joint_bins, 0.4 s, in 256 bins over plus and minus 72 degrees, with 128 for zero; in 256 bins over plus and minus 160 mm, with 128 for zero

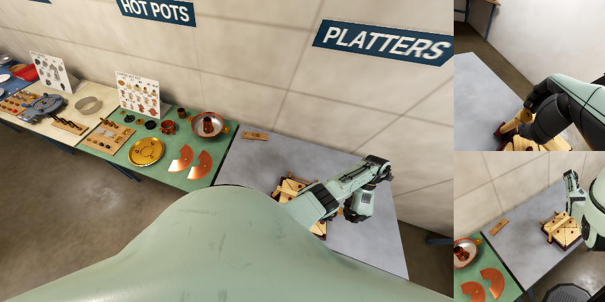R joints 64 47 43 -31 -111 121, 245 -591 1002, 0 0 -100, -98 19 0, 34, tips 20 29 149, 31 84 150, 8 82 150, -13 49 72. Torso joints 808. Base. Camera 99 -1 1775, 54 -1 -84, -1 -100 0

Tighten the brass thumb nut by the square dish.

128 128 128 128 128 128 75 127 129 128 128 127 128 128 128 128 128 128 131 128 128 128 128
